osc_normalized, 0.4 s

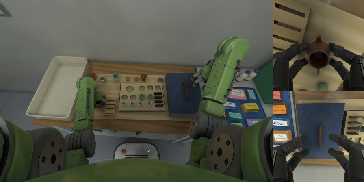R 448 -350 279, 0 0 -100, 0 100 0, 43, tips 18 -30 147, 18 30 147, -18 30 147, -18 -30 147. L 429 266 53, 0 0 -100, -28 96 0, 39, tips 19 28 147, 18 -28 146, -18 -27 146, -18 28 147. Base. Head 0 62. Camera 97 0 861, 47 0 -88, 0 -100 0

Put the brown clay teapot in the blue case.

[0.000, 0.000, 0.000, 0.000, 0.000, 0.000, 0.30, 0.000, 0.000, 0.000, 0.000, 0.000, 0.000, 0.000, 0.000, 0.000, 0.000, 0.000, 0.000, 0.085, -0.161, 0.342, -0.004, -0.005, 0.123, 0.62, 0.001, -0.009, -0.005, 0.000, 0.020, -0.004, 0.000, 0.014, -0.004, 0.000, -0.020, -0.004, 0.000, 0.000, 0.000, 0.000, 0.000]
